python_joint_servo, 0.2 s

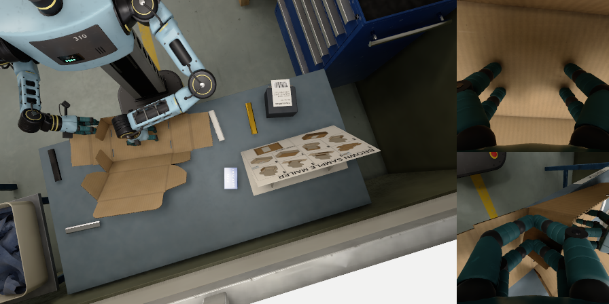R joints -35 12 7 141 -126 92 112, 264 -133 50, 12 65 -75, 14 74 66, 0, tips 19 -4 130, 19 5 131, -19 4 131, -19 -5 131. L joints 64 27 -93 110 64 -85 -10, 353 41 17, -1 0 -100, 6 100 0, 76, tips 18 46 131, 19 -46 131, -19 -46 131, -19 45 131. Torso joints 704. Base. Camera 644 326 1110, -12 4 -99, 28 96 0
right.servo_j([-0.615, 0.210, 0.122, 2.464, -2.201, 1.603, 1.959])
right.gripper.move(0.000)
right.move_thumb(0.019, -0.004, 0.130)
right.move_index(0.019, 0.005, 0.131)
right.move_middle(-0.019, 0.004, 0.131)
right.move_ring(-0.019, -0.005, 0.131)
left.servo_j([1.116, 0.477, -1.616, 1.913, 1.111, -1.479, -0.166])
left.gripper.move(0.076)
left.move_thumb(0.018, 0.046, 0.131)
left.move_index(0.019, -0.046, 0.131)
left.move_middle(-0.019, -0.046, 0.131)
left.move_ring(-0.019, 0.045, 0.131)
torso.move(0.704)
base.move(0.000, 0.000, 0.000)

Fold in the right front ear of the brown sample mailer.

right.servo_j([-0.475, 0.237, 0.025, 2.430, -2.272, 1.666, 2.044])
right.move_thumb(0.019, 0.020, 0.114)
right.move_index(0.019, -0.030, 0.103)
right.move_middle(-0.019, -0.030, 0.103)
right.move_ring(-0.019, 0.031, 0.102)
left.servo_j([1.102, 0.465, -1.624, 1.879, 1.121, -1.468, -0.187])
left.move_middle(-0.019, -0.055, 0.130)
left.move_ring(-0.019, 0.044, 0.132)
torso.move(0.703)
